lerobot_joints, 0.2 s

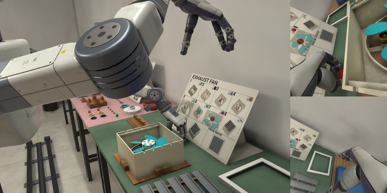R joints 100 29 -65 86 -114 99 -129, 623 -123 1260, 0 0 -100, 100 0 0, 96, tips 15 -12 123, 21 106 124, 4 106 125, -13 107 122, -28 104 102. L joints 59 45 -78 74 88 -40 -27, 631 229 819, 1 0 -100, -69 73 -1, 20, tips 15 -28 124, 24 -64 126, 7 -63 125, -10 -40 63, -21 -40 57. Torso joints 730. Base. Camera 353 -762 1346, 14 95 -29, 98 -17 -8
{"right_j1.pos": 100.0, "right_j2.pos": 28.6, "right_j3.pos": -65.0, "right_j4.pos": 86.4, "right_j5.pos": -114.4, "right_j6.pos": 98.9, "right_j7.pos": -129.4, "right_grip.pos": 100, "right_thumb_x.pos": 15.0, "right_thumb_y.pos": -12.0, "right_thumb_z.pos": 123.1, "right_index_x.pos": 21.1, "right_index_y.pos": 105.6, "right_index_z.pos": 124.2, "right_middle_x.pos": 4.0, "right_middle_y.pos": 106.2, "right_middle_z.pos": 125.3, "right_ring_x.pos": -12.5, "right_ring_y.pos": 106.7, "right_ring_z.pos": 121.6, "right_little_x.pos": -28.1, "right_little_y.pos": 104.4, "right_little_z.pos": 102.2, "left_j1.pos": 59.4, "left_j2.pos": 44.6, "left_j3.pos": -78.0, "left_j4.pos": 73.7, "left_j5.pos": 88.1, "left_j6.pos": -39.6, "left_j7.pos": -26.6, "left_grip.pos": 21, "left_thumb_x.pos": 14.6, "left_thumb_y.pos": -28.5, "left_thumb_z.pos": 124.3, "left_index_x.pos": 23.9, "left_index_y.pos": -64.1, "left_index_z.pos": 125.6, "left_middle_x.pos": 6.7, "left_middle_y.pos": -62.7, "left_middle_z.pos": 125.2, "left_ring_x.pos": -9.8, "left_ring_y.pos": -40.2, "left_ring_z.pos": 63.5, "left_little_x.pos": -21.0, "left_little_y.pos": -39.6, "left_little_z.pos": 57.1, "t1.pos": 730.1, "forward.pos": 0.0, "left.pos": 0.0, "turn_left.pos": 0.0}

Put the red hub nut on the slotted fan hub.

{"right_j1.pos": 100.0, "right_j2.pos": 28.6, "right_j3.pos": -65.0, "right_j4.pos": 86.4, "right_j5.pos": -114.4, "right_j6.pos": 98.9, "right_j7.pos": -129.3, "right_grip.pos": 100, "right_thumb_x.pos": 14.9, "right_thumb_y.pos": -11.9, "right_thumb_z.pos": 123.1, "right_index_x.pos": 21.1, "right_index_y.pos": 105.6, "right_index_z.pos": 124.3, "right_middle_x.pos": 3.9, "right_middle_y.pos": 106.2, "right_middle_z.pos": 125.3, "right_ring_x.pos": -12.6, "right_ring_y.pos": 106.7, "right_ring_z.pos": 121.6, "right_little_x.pos": -28.2, "right_little_y.pos": 104.3, "right_little_z.pos": 102.2, "left_j1.pos": 59.9, "left_j2.pos": 45.1, "left_j3.pos": -77.8, "left_j4.pos": 74.7, "left_j5.pos": 87.9, "left_j6.pos": -40.2, "left_j7.pos": -25.8, "left_grip.pos": 5, "left_thumb_x.pos": 15.9, "left_thumb_y.pos": -42.3, "left_thumb_z.pos": 120.8, "left_index_x.pos": 22.7, "left_index_y.pos": -56.4, "left_index_z.pos": 123.6, "left_middle_x.pos": 6.0, "left_middle_y.pos": -56.2, "left_middle_z.pos": 122.6, "left_ring_x.pos": -9.9, "left_ring_y.pos": -40.2, "left_ring_z.pos": 61.3, "left_little_x.pos": -20.7, "left_little_y.pos": -40.2, "left_little_z.pos": 54.9, "t1.pos": 730.1, "forward.pos": 0.0, "left.pos": 0.1, "turn_left.pos": 0.0}
